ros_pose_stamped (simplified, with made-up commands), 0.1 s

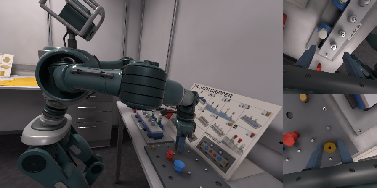R 477 -315 18, -1 0 -100, 40 91 0, 38. L 433 -20 111, -1 2 -100, -95 -33 0, 68. Base. Camera 149 -727 345, 31 92 -24, 95 -29 10
right_pose: {position: {x: 0.4773, y: -0.3153, z: 0.0184}, orientation: {x: -0.206, y: -0.978, z: 0.001, w: 0.005}}
right_gripper: {position: 0.0377}
left_pose: {position: {x: 0.4328, y: -0.0205, z: 0.1109}, orientation: {x: -0.814, y: 0.581, z: 0.008, w: 0.004}}
left_gripper: {position: 0.0676}
base: {forward: 0.0000, left: 0.0000, turn_left: 0.000}

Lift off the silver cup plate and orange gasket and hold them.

right_pose: {position: {x: 0.4774, y: -0.3153, z: 0.0187}, orientation: {x: -0.206, y: -0.978, z: 0.000, w: 0.005}}
left_pose: {position: {x: 0.4236, y: -0.0670, z: 0.1069}, orientation: {x: -0.763, y: 0.646, z: 0.003, w: 0.003}}
base: {forward: 0.0001, left: 0.0000, turn_left: 0.000}
